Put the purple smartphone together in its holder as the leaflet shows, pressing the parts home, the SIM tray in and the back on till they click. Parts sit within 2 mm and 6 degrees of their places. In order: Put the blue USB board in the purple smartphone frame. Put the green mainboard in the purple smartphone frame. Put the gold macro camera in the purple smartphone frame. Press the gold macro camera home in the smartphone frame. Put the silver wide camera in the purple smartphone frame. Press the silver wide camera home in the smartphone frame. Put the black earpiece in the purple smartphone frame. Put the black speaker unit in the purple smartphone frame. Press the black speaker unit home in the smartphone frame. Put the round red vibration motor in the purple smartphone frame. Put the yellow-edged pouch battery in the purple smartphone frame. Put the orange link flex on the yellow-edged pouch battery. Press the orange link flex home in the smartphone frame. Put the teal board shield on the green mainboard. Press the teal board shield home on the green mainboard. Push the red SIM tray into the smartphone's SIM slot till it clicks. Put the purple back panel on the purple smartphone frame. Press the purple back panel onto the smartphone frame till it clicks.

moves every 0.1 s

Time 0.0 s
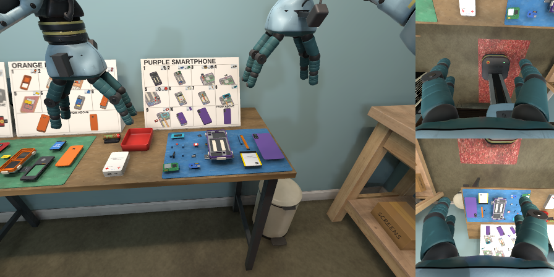C535 R538530353500600500401500489112t519434631i519566631m481566631r481434631e564511291 L445544338500600500599500511112t519566631i519434631m481434631r481566631e410524279 E494534

R500501499 L500501499
B502500501
B508502502
R500501499 B517503504
B526505506
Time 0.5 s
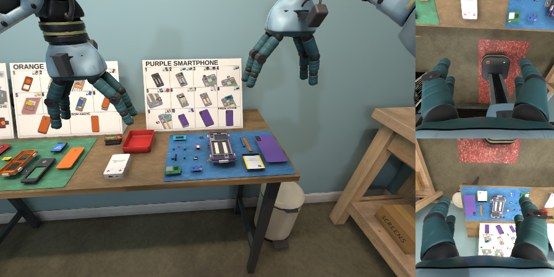C534 R538530354500600500401500489112t519434631i519566631m481566631r481434631e564512292 L445544338500600500599500511112t519566631i519434631m481434631r481566631e410524280 E494534

B533507507
B539508509
B545509510
L500501499 B550510511
B553511512
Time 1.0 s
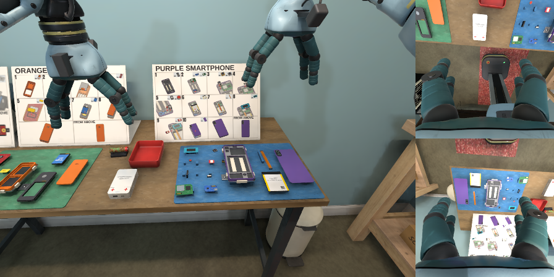C535 R538530354500600500401500489112t519434631i519566631m481566631r481434631e565511288 L445544338500600500599500511112t519566631i519434631m481434631r481566631e411524277 E494534

B554511513
B554511513
B553511512
B551510512
B547509511
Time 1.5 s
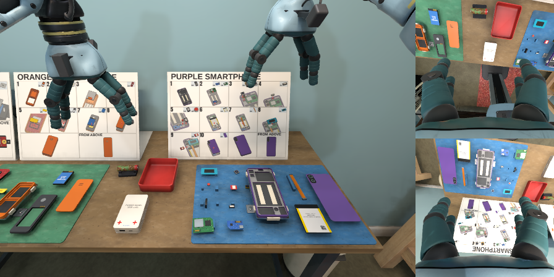C535 R538530353500600500401500489112t519434631i519566631m481566631r481434631e565511288 L445544337500600500599500511112t519566631i519434631m481434631r481566631e411524277 E494534

B542508510
B536507508
B529506506
B521504505
B512502503
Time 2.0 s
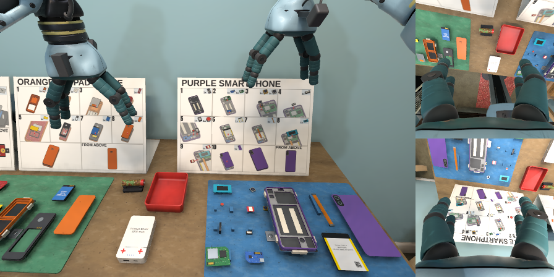C535 R538530353500600500401500489112t519434631i519566631m481566631r481434631e564511290 L445544337500600500599500511112t519566631i519434631m481434631r481566631e410524278 E494534

hold
hold
hold
hold
hold
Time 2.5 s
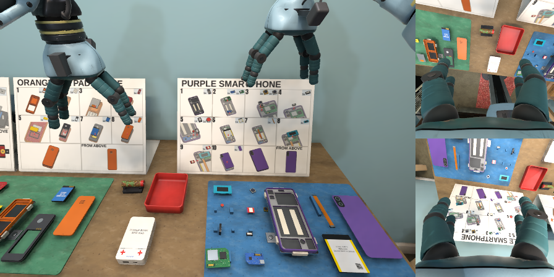C535 R538530353500600500401500489112t519434631i519566631m481566631r481434631e564511290 L445544337500600500599500511112t519566631i519434631m481434631r481566631e409524278 E494534

hold
hold
hold
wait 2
R499499498 L499499498
R499495498e498496502 L499495498e503494502
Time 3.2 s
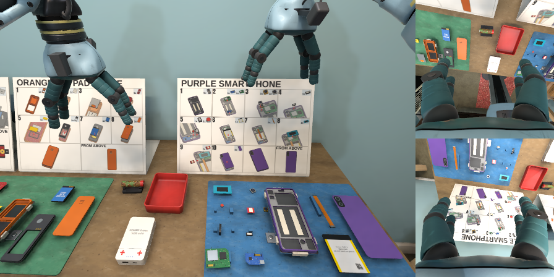C535 R538530353500600500401500490112t519434631i519566631m481566631r481434631e564511290 L445544337500600500599500511112t519566631i519434631m481434631r481566631e409524278 E494534

R499489498e499490502 L499489498e503488502
R499484498e500483502 L499484499e502482502
R499478498e498479502 L499479499e503478502
R499473498e494477502 L499473499e504474502
R499469498e490475501 L499470498e506472502
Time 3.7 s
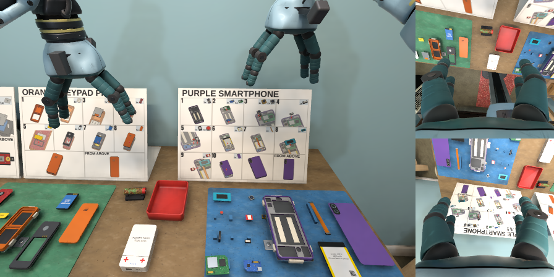C535 R538529353500600500401500490112t519434631i519566631m481566631r481434631e563512290 L445543337500600500599500511112t519566631i519434631m481434631r481566631e409525278 E494534

R499472498e492476501 L499472498e505473502
R499475498e495476501 L499475498e504475502
R499477498e497477502 L499476498e503476502
R499476498e496477501 L499476499e503475502
R499476498e498478502 L499477498e503476502
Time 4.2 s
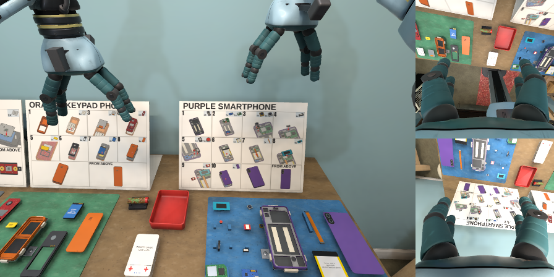C535 R538528353500600500401500490112t519434631i519566631m481566631r481434631e561511290 L444542337500600500599500511112t519566631i519434631m481434631r481566631e410524278 E494534

R499476498e498477502 L499476498e503475502
R499477498e500478503 L499477498e502476502
R499476498e499477502 L499476499e503475502
R499476497e498476502 L499476499e503475502
R499475497e496476501 L499475498e504475502
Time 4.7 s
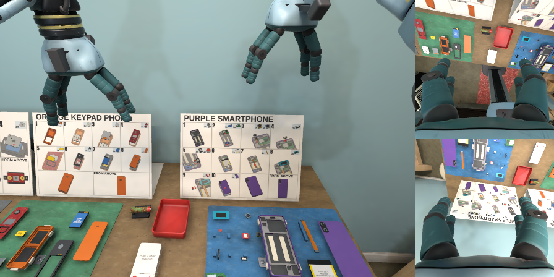C535 R538528353500600500401500489112t519434631i519566631m481566631r481434631e562512290 L445542337500600500599500511112t519566631i519434631m481434631r481566631e409524278 E494534

R499477498e498478502 L499477498e503476502
R499477498e499478503 L499477498e502476502
R499476498e499477502 L499476498e503475502
R499475498e498476502 L499475498e503474502
R499475497e498476502 L499475498e503474502
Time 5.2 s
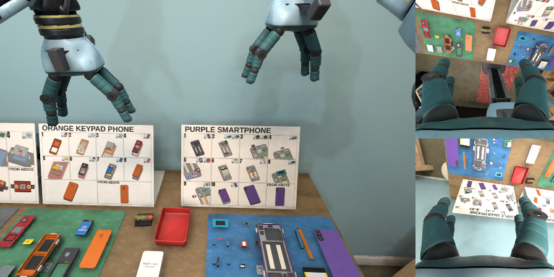C535 R538528353500600500401500489112t519434631i519566631m481566631r481434631e562512290 L445542337500600500599500511112t519566631i519434631m481434631r481566631e409524278 E494534

R499476497e498477502 L499476498e503475502
R499477498e499478502 L499477499e503476502
R499479498e502478503 L499479499e502476502
R499482498e506478502 L499482498e500477502
R499488497e505484502 L499488498e500484501
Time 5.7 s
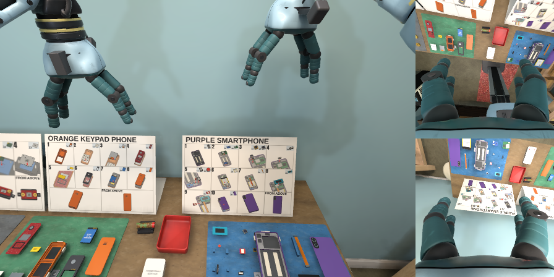C535 R538530353500600500401500490112t519434631i519566631m481566631r481434631e563512290 L445544337500600500599500511112t519566631i519434631m481434631r481566631e409524278 E494534

R499493497e501492502 L498493498
L498498498
hold
hold
E499501
E486512
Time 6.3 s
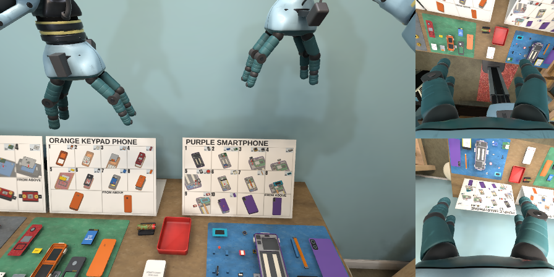C535 R537530353500600500401500489112t519434631i519566631m481566631r481434631e564511290 L444544337500600500599500511112t519566631i519434631m481434631r481566631e408524277 E494534

E459536
R499501498 E426564
E400586
E393593
E405582
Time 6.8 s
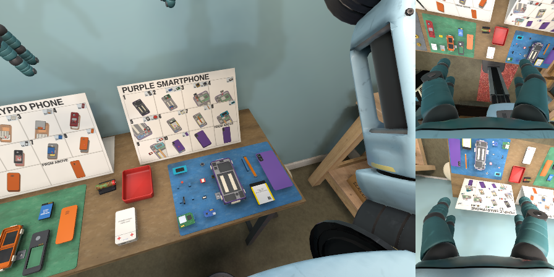C553 R490524362500600500411500454112t519434631i519566631m481566631r481434631e537505313 L409538313500600500589500546112t519566631i519434631m481434631r481566631e397517245 E472553

E436555
hold
hold
hold
hold
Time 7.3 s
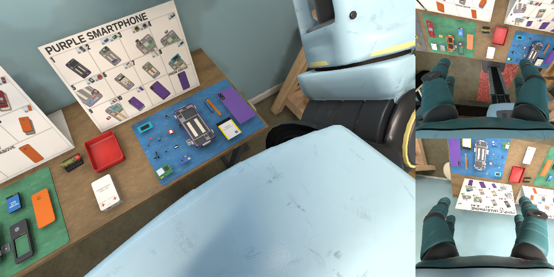C564 R461521360500600500424500435112t519434631i519566631m481566631r481434631e519502323 L393535294500600500576500565112t519566631i519434631m481434631r481566631e397514225 E460564

hold
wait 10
R501510494500497500500t500503500i500497500m500497500r500503500
R503521489500494500500t500512500i500488500m500488500r500512500
R505537482500489500500
R507550477500485500500t500511500i500489500m500489500r500511500
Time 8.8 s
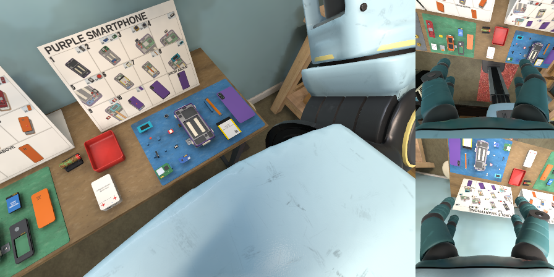C564 R462527357500600500428500430097t519444631i519557632m481557632r481443632e526502326 L393535294500600500576500565112t519566631i519434631m481434631r481566631e397514225 E460564

R507559473500481500500t500511499i500490499m500490499r500510499
R507563471499480500500t500511497i500489499m500489499r500511499e532514516
R507564471499480500500t500511491i500489494m500489494r500511494
R507565471499480500500t500517483i500487487m500487487r500513487
R508565471499480500500t500515484i500484483m500484483r500516483
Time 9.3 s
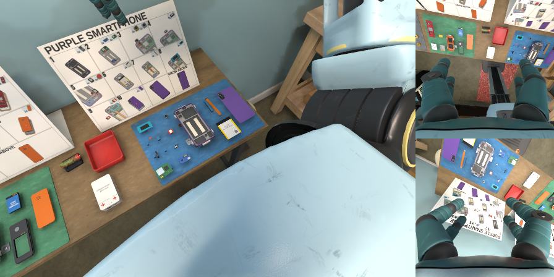C564 R465555346500600501452501412063t519462623i519541627m481541627r481459627e540508333 L393535294500600500576500565112t519566631i519434631m481434631r481566631e397514225 E460564

R508565471499479500500t500512488i500486485m500486485r500514485
R507564471499480500500t500509493i500490489m500490489r500510489
R507564471499480500500t500508496i500492493m500492493r500508493
R507564471499480500500t500509498i500492496m500492496r500508496e499518509
R508564471499480500500i500491498m500491498r500509498e496517508
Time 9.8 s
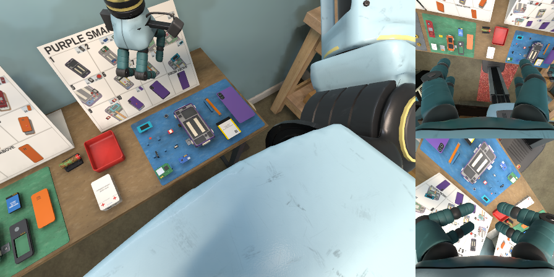C564 R468584333500600500482500402029t519479610i519524610m481524610r481476610e543516338 L393535294500600500576500565112t519566631i519434631m481434631r481566631e397514225 E460564

R508564471500480500500t500502499i500499499m500499499r500501499
R507564471500480501500t500507496i500493495m500493495r500507495
R507564471500480501500t500502499i500497498m500497498r500503498
R507564472500480501500t500504498i500492496m500492496r500508496
R508564472500480500500t500498502i500499502m500499502r500501502e480532508
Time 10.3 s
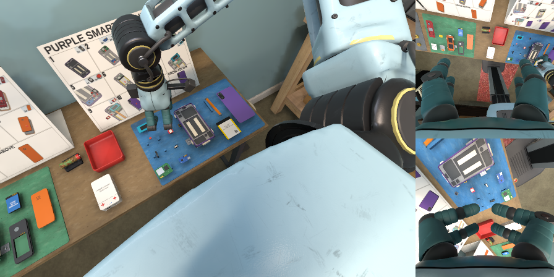C564 R471613321500600500513500401015t519486607i519517607m481517607r481483607e536525342 L393535294500600500576500565112t519566631i519434631m481434631r481566631e397514225 E460564

R508564472500480500500t500498502e479537507
R507564472500480501500e481545506
R507563473500480501500e481546503
R506557476500483501500e484544501
R505549479500485501500e488541498
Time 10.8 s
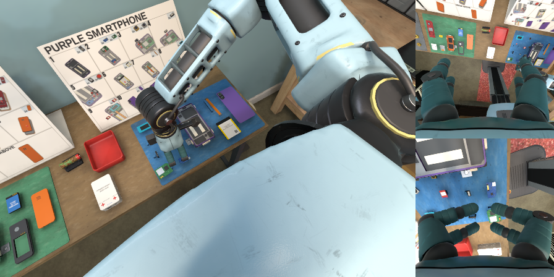C564 R474639310501600500541500409017t519484609i519517609m481516609r481483609e527544344 L393535294500600500576500565112t519566631i519434631m481434631r481566631e397514225 E460564

R504537484500489501500e494532498
R503527489501493501500
R501515495
R500507498501499500500
R500502499
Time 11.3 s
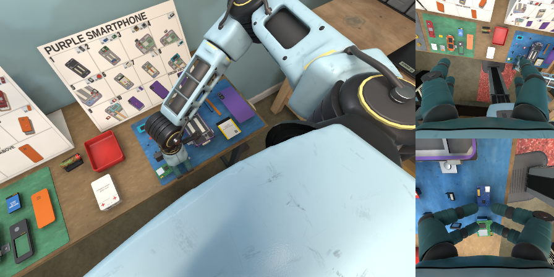C564 R476653305500600500552500415017t519484609i519517609m481517609r481483609e524553343 L393535294500600500576500565112t519566631i519434631m481434631r481566631e397514225 E460564

R500501499500500500500
hold
R500501499
R499504499
R499507500500499500500e504509500
R499511500e506514500
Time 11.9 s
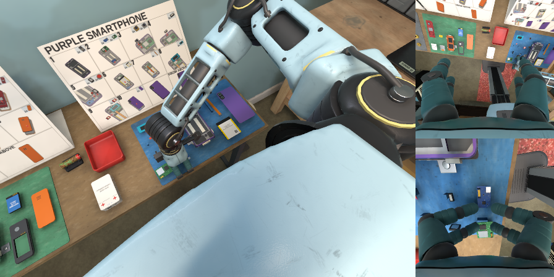C564 R475654305500600500553500415017t519484609i519517609m481517609r481483609e524555343 L393535294500600500576500565112t519566631i519434631m481434631r481566631e397514225 E460564

R500512501e505515499
R500510500e503511499
R500507499
hold
hold
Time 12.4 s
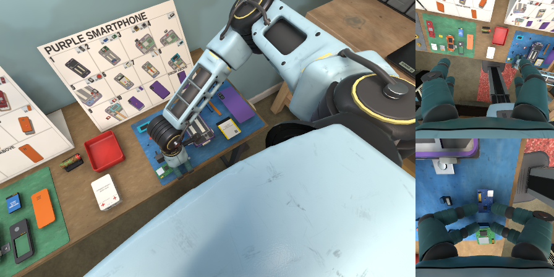C564 R475658305500600500553500415017t519484609i519517609m481517609r481483609e526559342 L393535294500600500576500565112t519566631i519434631m481434631r481566631e397514225 E460564

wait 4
R500501498
hold
hold
Rt500501499i500499499m500499499r500501499
Rt500503498i500496498m500496498r500504498
R500501498t500501500i500499500m500499500r500501500
Rt500502499i500497499m500497499r500503499
Rt500503501i500497501m500497501r500503501
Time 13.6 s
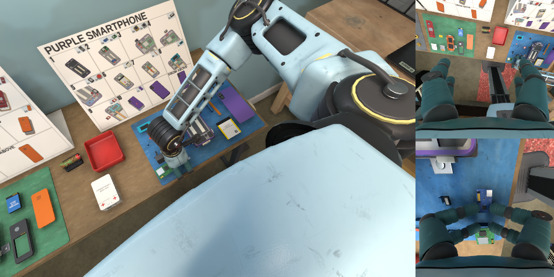C564 R476658305500600500553500415012t519486608i519514608m481514608r481486608e525559342 L393535294500600500576500565112t519566631i519434631m481434631r481566631e397514225 E460564

Rt500501500i500499500m500499500r500501500
Rt500502499i500496498m500496498r500504498
Rt500503498i500495497m500496497r500504497
Rm500496498r500504498
Ri500497499
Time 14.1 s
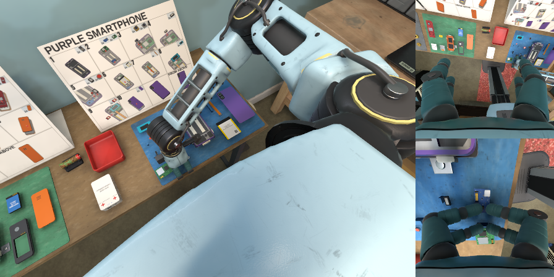C564 R476658305500600500553500415004t519489607i519509606m481510606r481490606e525559342 L393535294500600500576500565112t519566631i519434631m481434631r481566631e397514225 E460564

Rt500499502i500502503m500502503r500498503
Ri500503503
hold
hold
Rt500499501
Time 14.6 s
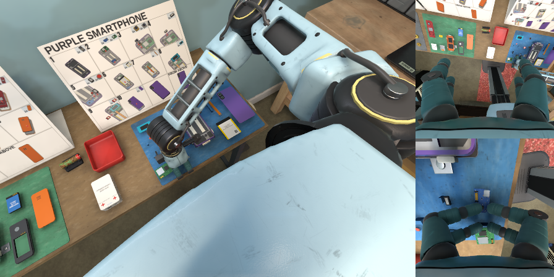C564 R475658305500600500553500415006t519489608i519511609m481511609r481489609e525559342 L393535294500600500576500565112t519566631i519434631m481434631r481566631e397514225 E460564

hold
hold
R499495500500501500500t500493501i500505500m500505500r500495500
R499489501t500492501
R498486502500502500500t500495500
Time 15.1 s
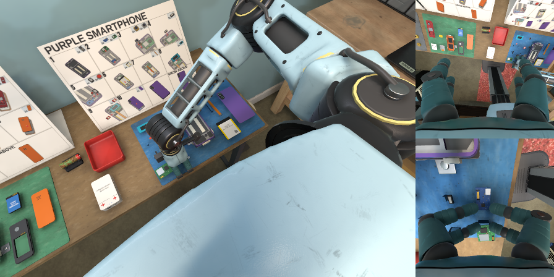C564 R475655305500600500552500415016t519483609i519515609m481515609r481485609e526558342 L393535294500600500576500565112t519566631i519434631m481434631r481566631e397514225 E460564

R498488501t500499500
Rm500501500r500499500
Rt500501500
R500500499
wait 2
R501504499
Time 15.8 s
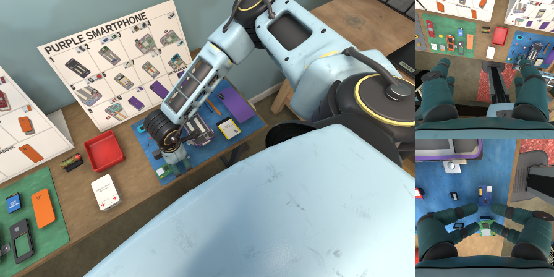C564 R475653306500600500551500414017t519483609i519516609m481516609r481484609e527556343 L393535294500600500576500565112t519566631i519434631m481434631r481566631e397514225 E460564

R501508500500501500500
R501512499
R500512499
R500510499
R500507499
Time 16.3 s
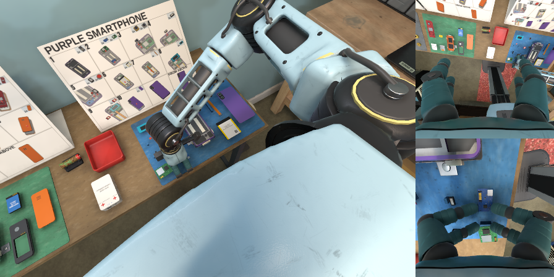C564 R475657306500600500551500414017t519483609i519516609m481516609r481484609e526559342 L393535294500600500576500565112t519566631i519434631m481434631r481566631e397514225 E460564

hold
hold
hold
Rt500505500i500496500m500495500r500505500
R500501499t500502499i500498499m500497499r500503499
Rt500504500i500496500m500496500r500504500
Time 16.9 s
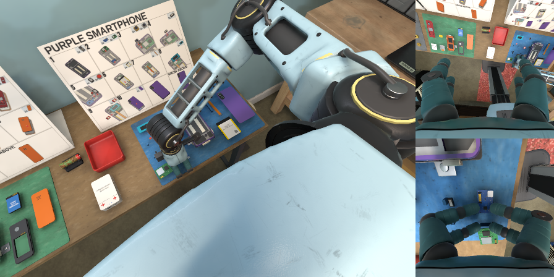C564 R475658306500600500551500414012t519486609i519514609m481514609r481486609e526559342 L393535294500600500576500565112t519566631i519434631m481434631r481566631e397514225 E460564

Rt500502499i500498499m500498499r500502499
Rt500502500i500498500m500499500r500501500
Rt500501499i500499499m500498499r500502499
Rt500503498i500496498m500495497r500505497
hold
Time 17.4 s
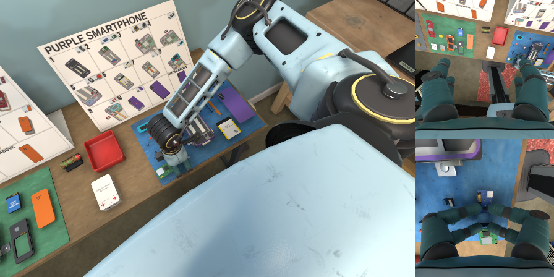C564 R475658306500600500551500414008t519488608i519512608m481511608r481489608e526560342 L393535294500600500576500565112t519566631i519434631m481434631r481566631e397514225 E460564

Rt500500501i500500501m500501501r500499501
hold
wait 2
Ri500501501
hold
hold
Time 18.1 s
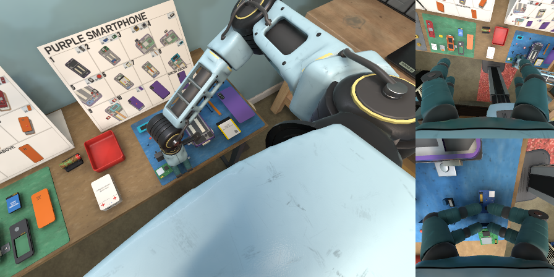C564 R475658306500600500551500414007t519488609i519511608m481512609r481488609e526560342 L393535294500600500576500565112t519566631i519434631m481434631r481566631e397514225 E460564

R501497499500496500500t500501500i500500501m500499500r500501500
R503493498500490500500t500502499i500497499m500497499r500503499
R505492498500479500500t500503498i500495497m500495497r500505497
R508494497500470500500t500503498
R509496498500464500500t500500501i500500501m500500501r500500501e507496502
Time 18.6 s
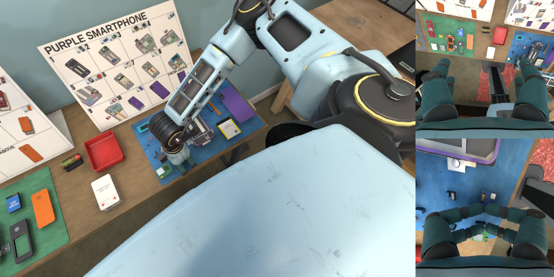C564 R477655306500600500572500431000t519491607i519508606m481508606r481492606e527557343 L393535294500600500576500565112t519566631i519434631m481434631r481566631e397514225 E460564

R511497497501461500500e508497502
R511497497501459500500e511501502
R511497497500459500500e511499502
R510497497500459500500e510498502
R511497498500459500500e513500502
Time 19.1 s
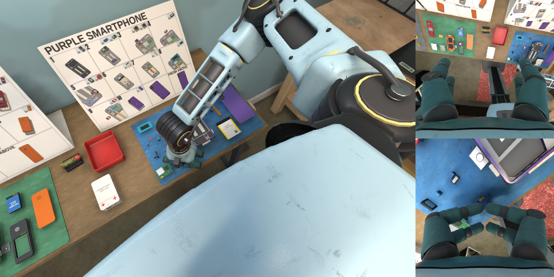C564 R482653306500600500599500488003t519490609i519509609m481509609r481491609e532556344 L393535294500600500576500565112t519566631i519434631m481434631r481566631e397514225 E460564

R511497498500459500500e512501501
R510497498500461500500e515504501
R509498497500465500500e511501501
R508499497500470500500e507498501
R506500498501477500500e503499500
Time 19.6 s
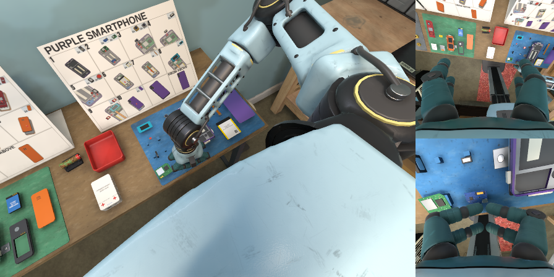C564 R486652305499600500591501542003t519490609i519509609m481509609r481491609e537556344 L393535294500600500576500565112t519566631i519434631m481434631r481566631e397514225 E460564

R504501498501485500500e504501500
R502502499500492499500e504503500
hold
R500501499500499500500
hold
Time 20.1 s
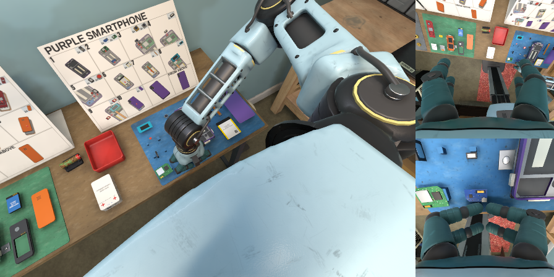C564 R487652305500600500586500551003t519490609i519509609m481509609r481491609e538557344 L393535294500600500576500565112t519566631i519434631m481434631r481566631e397514225 E460564

hold
R500504498
R499508498
R499512498
R500513498
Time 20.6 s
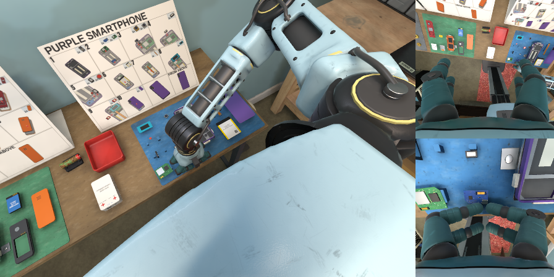C564 R487655305500600500586500551003t519490609i519509609m481509609r481491609e537559344 L393535294500600500576500565112t519566631i519434631m481434631r481566631e397514225 E460564

R500510499
R500507499
hold
hold
hold
Rt500505500i500495500m500495500r500505500
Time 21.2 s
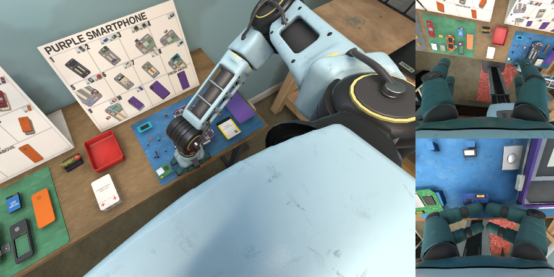C564 R487657305500600500586500551003t519490609i519509609m481509609r481491609e536560344 L393535294500600500576500565112t519566631i519434631m481434631r481566631e397514225 E460564

hold
Rt500503500i500498500
Rt500500498i500497497m500499498r500501498
Rt500501497i500495494m500497496r500503496
Ri500494495
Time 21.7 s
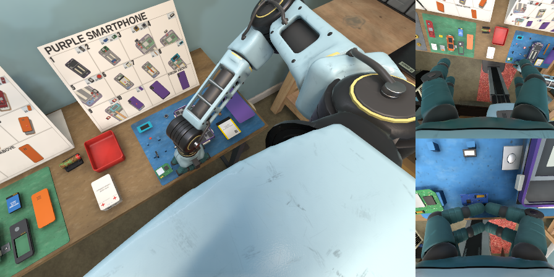C564 R487657305500600500586500551000t519492609i519508609m481507609r481493609e536560344 L393535294500600500576500565112t519566631i519434631m481434631r481566631e397514225 E460564

R500500498t500505498i500493495m500495496r500505496
R501494499m500494497r500506497
R503486502t500506497i500492495m500494496r500506496
R511475510e526486503
R519468519e543485501
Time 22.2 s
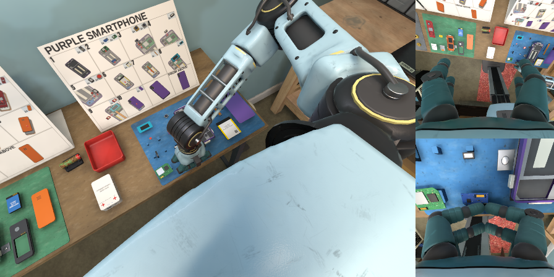C564 R488653306499600500586500551000t519492609i519508609m481506608r481494608e540557345 L393535294500600500576500565112t519566631i519434631m481434631r481566631e397514225 E460564

R528477527500499499500e555486499
R532491531500498499500e555495493
R527505526e541501492
R519510518
R510509509
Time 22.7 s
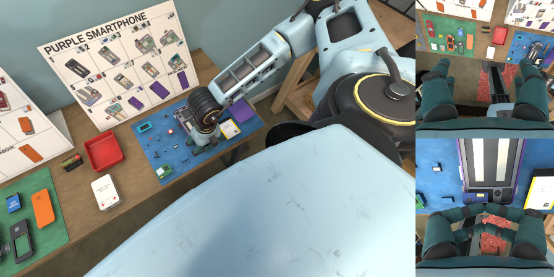C564 R499648318500600500585500553000t519492609i519508609m481506608r481494608e560555342 L393535294500600500576500565112t519566631i519434631m481434631r481566631e397514225 E460564

R504505503
hold
hold
R500503498501501500500
R499505498
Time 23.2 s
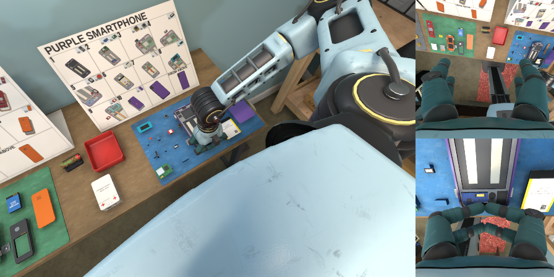C564 R501650319500600500585500553000t519492609i519508610m481506608r481494608e561555342 L393535294500600500576500565112t519566631i519434631m481434631r481566631e397514225 E460564

R499505499
hold
R500503499
hold
hold
R499503499499501500500
